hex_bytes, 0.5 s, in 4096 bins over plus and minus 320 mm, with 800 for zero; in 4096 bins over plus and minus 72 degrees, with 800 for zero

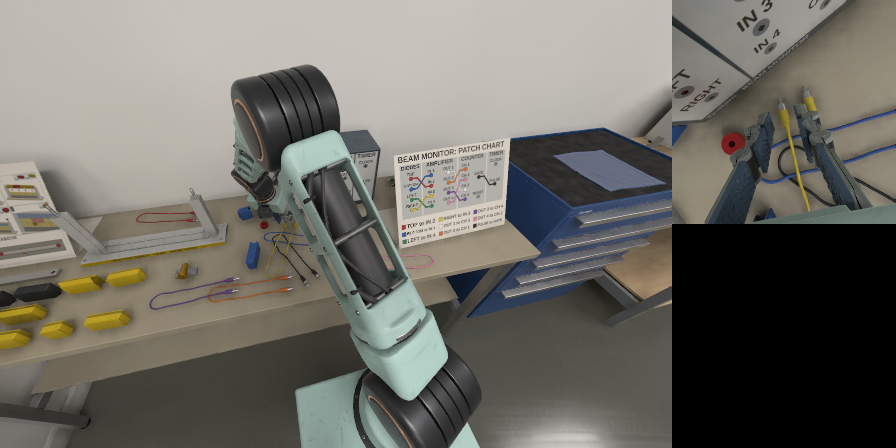R -184 589 593, 8 93 36, 98 0 -20, 28. Base. Head -14 46. Camera 636, 0 72 70, 100 0 0

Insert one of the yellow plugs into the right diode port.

7E07FD887804805810CB6800800800800800
